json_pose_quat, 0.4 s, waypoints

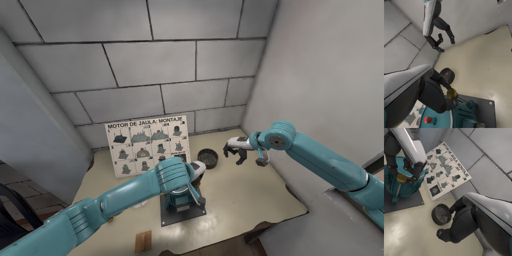R 469 -189 987, 0 1 -100, 75 66 0, 23, tips 15 20 124, 15 73 126, 6 43 74. L 384 -32 955, 1 0 -100, -83 55 0, 15, tips 14 -26 124, 16 -68 126, 7 -44 70. Base. Camera 135 -3 1432, 77 -3 -63, -4 -100 0
{"right": {"position": [0.469, -0.189, 0.987], "rotation": [0.002, -0.413, -0.911, -0.002], "gripper": 0.023, "thumb": [0.015, 0.020, 0.124], "index": [0.015, 0.073, 0.126], "middle": [0.006, 0.043, 0.074]}, "left": {"position": [0.384, -0.032, 0.955], "rotation": [0.003, -0.472, 0.881, -0.001], "gripper": 0.015, "thumb": [0.014, -0.026, 0.124], "index": [0.016, -0.068, 0.126], "middle": [0.007, -0.044, 0.070]}, "base": [0.000, 0.000, 0.000]}

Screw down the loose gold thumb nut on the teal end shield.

{"left": {"position": [0.384, -0.032, 0.956], "gripper": 0.000, "thumb": [0.013, -0.039, 0.121], "index": [0.017, -0.055, 0.123], "middle": [0.007, -0.044, 0.069]}}
